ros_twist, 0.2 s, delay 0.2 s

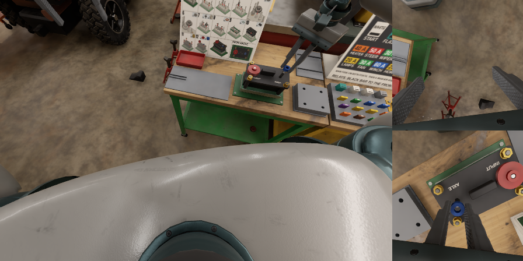R 471 -456 151, 0 0 -100, 87 49 -1, 25. L 657 267 294, 0 0 -100, 0 100 0, 128. Head -10 69. Camera 110 -11 556, 35 -6 -93, -17 -98 0

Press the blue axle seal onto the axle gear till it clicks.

right_twist: {linear: {x: 0.000, y: -0.002, z: -0.005}, angular: {x: 0.00, y: 0.00, z: 0.00}}
right_gripper: {position: 0.000}
left_twist: {linear: {x: 0.000, y: 0.000, z: 0.000}, angular: {x: 0.00, y: 0.00, z: 0.00}}
left_gripper: {position: 0.128}
head: {pan: 0.00, tilt: 0.00}
